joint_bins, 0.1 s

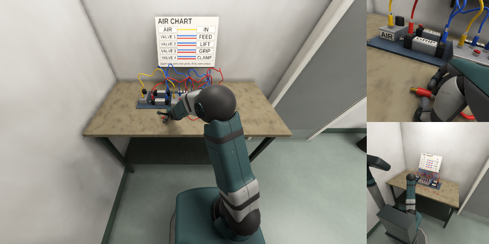R joints -26 32 109 -7 42, 605 299 847, 6 48 -88, 99 -12 1, 12, tips 18 28 106, 18 66 107, 6 43 74. Torso joints 524. Base. Head 0 49. Camera 18 172 1473, 66 0 -75, -1 -100 0

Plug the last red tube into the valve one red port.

128 128 128 128 128 32 128 128 128 128 128 128 129 129 128 128 128 128 128 128 128
